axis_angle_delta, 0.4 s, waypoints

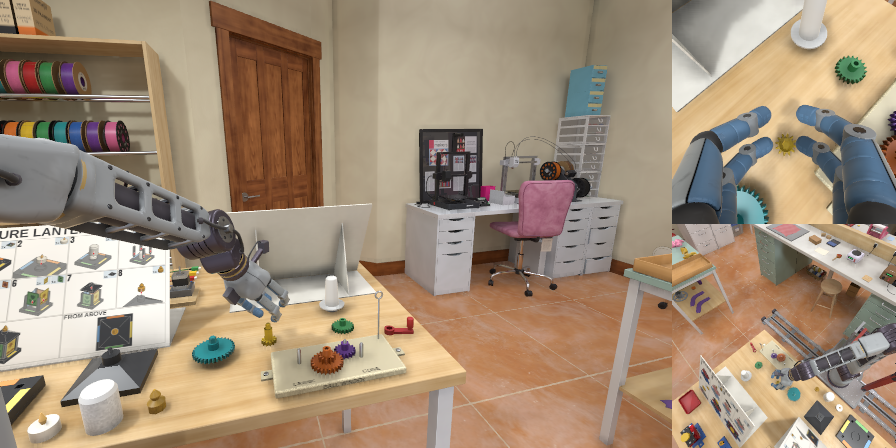R 722 -267 81, 43 -40 -81, -69 -73 0, 24, tips 18 -20 146, 18 20 146, -18 20 147, -18 -20 146. Camera 31 -253 424, 95 -23 -22, -24 -97 -2

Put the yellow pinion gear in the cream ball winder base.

position: -0.1 -0.1 -3.3; rotation: -0.52 0.14 0.84 0.2; gripper: 2.4; thumb: 0.0 0.0 0.0; index: 0.0 0.0 0.0; middle: 0.0 0.1 0.0; ring: 0.0 0.0 -0.1
